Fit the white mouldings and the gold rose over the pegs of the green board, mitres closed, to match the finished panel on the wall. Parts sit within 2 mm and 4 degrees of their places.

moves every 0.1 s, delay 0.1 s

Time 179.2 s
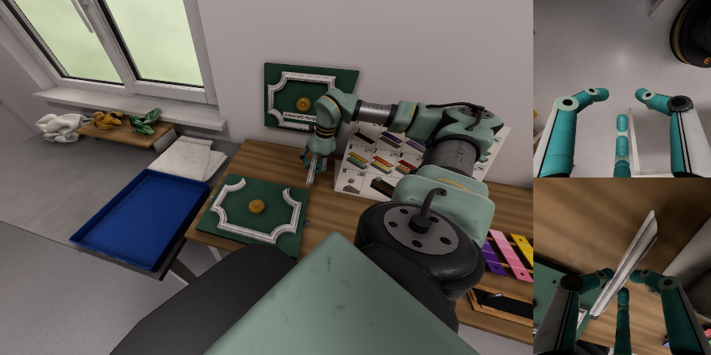C547 R543615371499600500594501466026t500477647i516511646m484512645e602552331 L325616250500600500599500512045t500530647i526485646m474485646e362552190 E461547

R465499490500533500500
R459499487500538500500e475505522
R457499486500541500500e472505523
R457499487500541500500e469505523
R458499488500542500500
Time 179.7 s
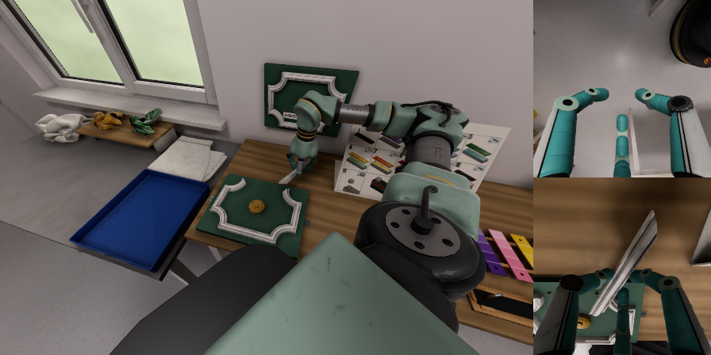C547 R527615367500600500565500424026t500477647i516511646m484512645e594554339 L326616250500600500599500512045t500530647i526485646m474485646e362552190 E461547

R458498488500542500500
R457498488500542500500
R456498487500541501500
R457499487500540501500
R461501487500536501500
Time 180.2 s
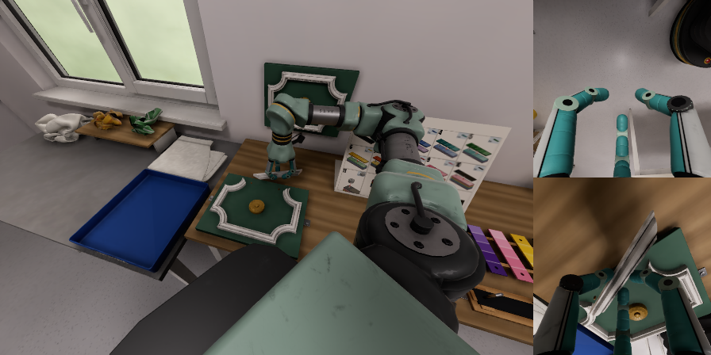C547 R507615362500600500507500400026t500477647i516511646m484512645e579557348 L326616250500600500599500512045t500530647i526485646m474485646e362552190 E461547

R467504489499531500500
R478509493500521500500
R489512496500512500500
R497509498
R500504499
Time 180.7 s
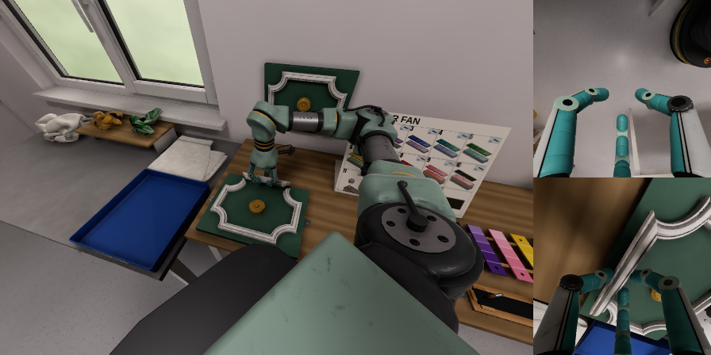C547 R496619358500600500471500404026t500477647i516511646m484512645e567563353 L326616250500600500599500512045t500530647i526485646m474485646e362552190 E461547

hold
hold
hold
hold
R501499499
hold
hold
hold
hold
R501499500
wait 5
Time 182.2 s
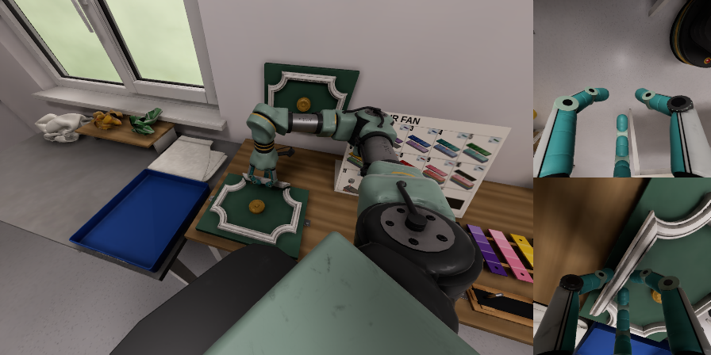C547 R496620358500600500471500404026t500477647i516511646m484512645e567563353 L326616250500600500599500512045t500530647i526485646m474485646e362552190 E461547

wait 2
R502500498
R502502497
R502505497
R501507498
R500506498
R500504498
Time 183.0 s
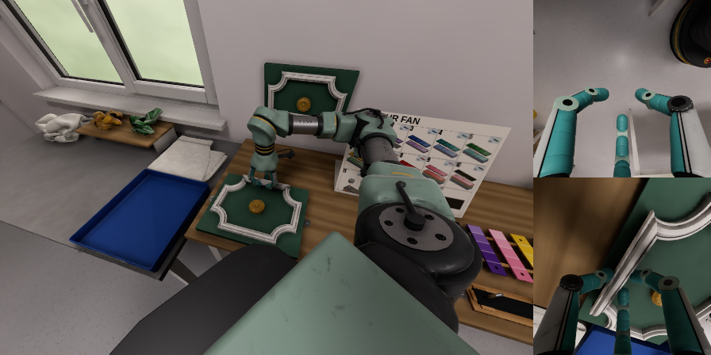C547 R496622357500600500471500404026t500477647i516511646m484512645e567564352 L326616250500600500599500512045t500530647i526485646m474485646e362552190 E461547

R500503498
R501505499
R501506499
R501506499
R501504499
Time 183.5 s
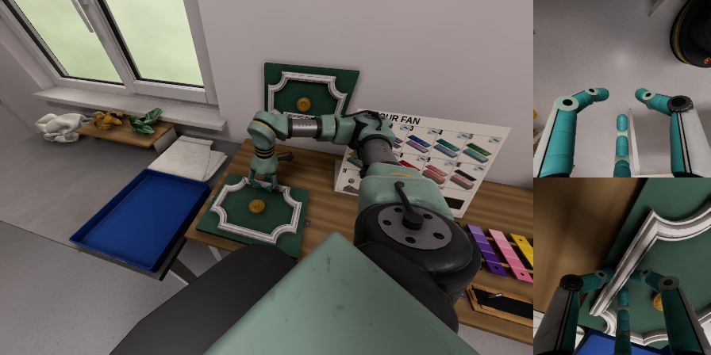C547 R496624357500600500471500404026t500477647i516511646m484512645e567566352 L326616250500600500599500512045t500530647i526485646m474485646e362552190 E461547

R501503499
hold
hold
hold
Rt500503499i499498499m501498500
Rt500501500i500500501m501500500
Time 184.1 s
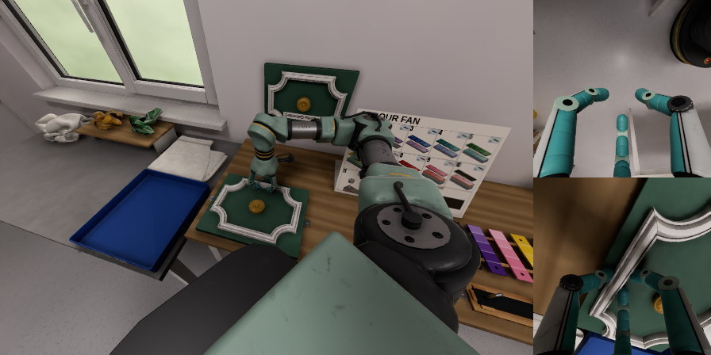C547 R496626357500600501471500404026t500477647i516511646m484512645e567566352 L326616250500600500599500512045t500530647i526485646m474485646e362552190 E461547

R501498499t500498500i501501500m499501500
Rt500497500i503501500m497501500
Rt500496500i504502500m496502500
R501499499t500494499i508503500m493503500
Rt500495500m494502501
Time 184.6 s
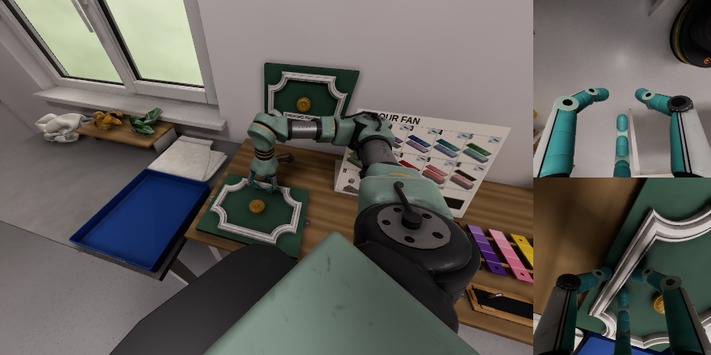C547 R496625357500600500471500404032t500474647i518513646m481513645e567566352 L326616250500600500599500512045t500530647i526485646m474485646e362552190 E461547

Rt500497500i506501500m495501501
Rm497500501
hold
Rm498500500
R501498500
R501492500
R501481500
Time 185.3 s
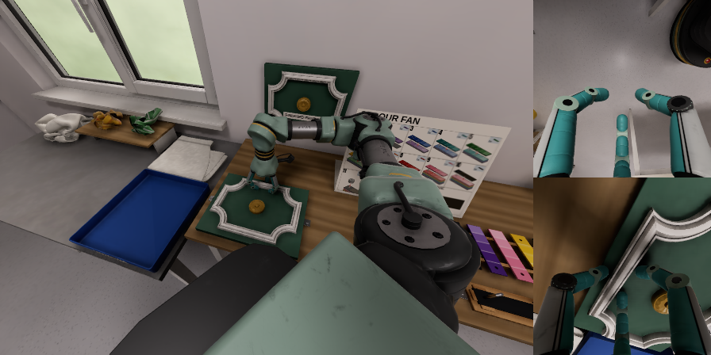C547 R496625357500600500471500404045t500469647i526515646m474515646e567566352 L326616250500600500599500512045t500530647i526485646m474485646e362552190 E461547

R501466500
R500453500
R500444500
R500441501
R501440499t500499499i501501500m499501500
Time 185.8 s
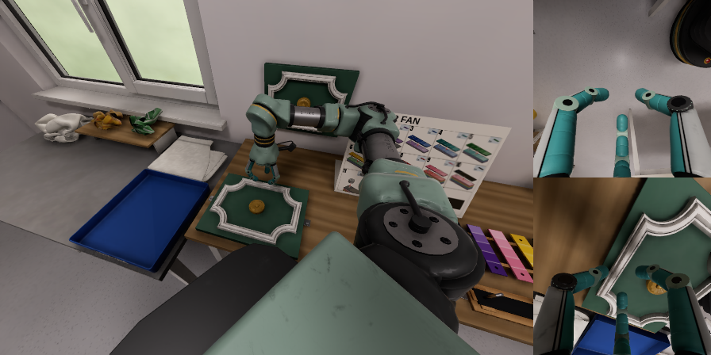C547 R496611357499600501471500404045t500469647i526515646m473515646e567559353 L326616250500600500599500512045t500530647i526485646m474485646e362552190 E461547

R504440496
R510444489t500494500i506503500m495503500
R519452479m495503500
R526465471t500492500i507504500m493504500
R529481466t500492500i507504500m493504500
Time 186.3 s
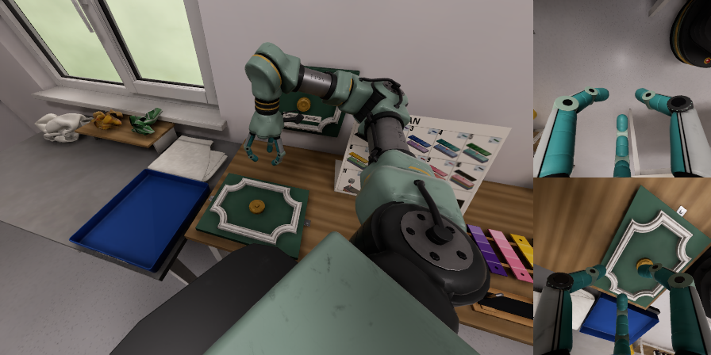C547 R499586354499600501471501404055t500464646i531517646m470517647e567547353 L326616250500600500599500512045t500530647i526485646m474485646e362552189 E461547

R527492468t500493500i506504500m494504500
R521498474t500495500i505503500m495503500
R513499483
R506499491
hold
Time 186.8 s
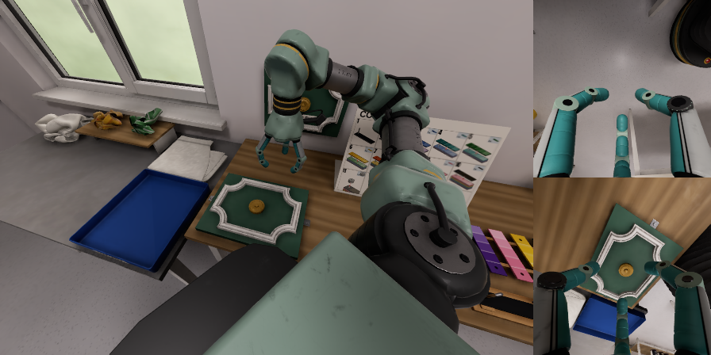C547 R509581342499600501471501404073t500455646i539522646m462522647e575545350 L326616250500600500599500512045t500530647i526485646m474485646e362552190 E461547

hold
hold
hold
hold
hold
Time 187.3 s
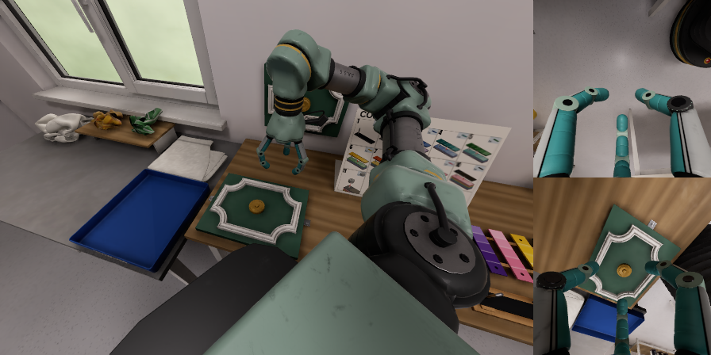C547 R509581341500600500471500404074t500455646i539522646m461523647e575545350 L326616250500600500599500512045t500530647i526485646m474485646e362552190 E461547

hold
hold
hold
hold
hold
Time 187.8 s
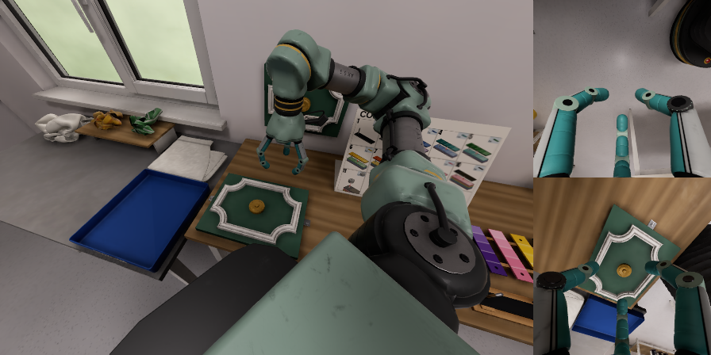C547 R509581341500600500471500404074t500455646i539522646m461523647e575545350 L326616250500600500599500512045t500530647i526485646m474485646e362552190 E461547

done
